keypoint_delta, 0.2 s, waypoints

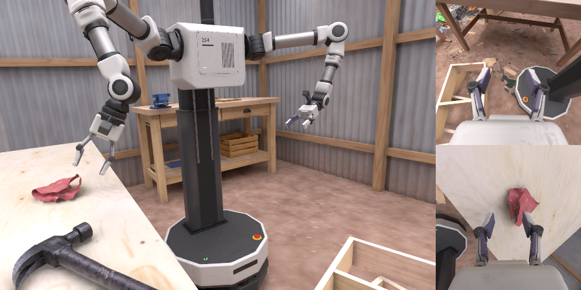R -345 182 657, -48 86 -17, -82 -50 -28, 56. L 333 183 1137, -69 43 -59, -65 0 76, 70. Camera 1035, -1 22 98, 100 6 0

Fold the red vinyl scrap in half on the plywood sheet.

R501499495512508505488495497 L500500500
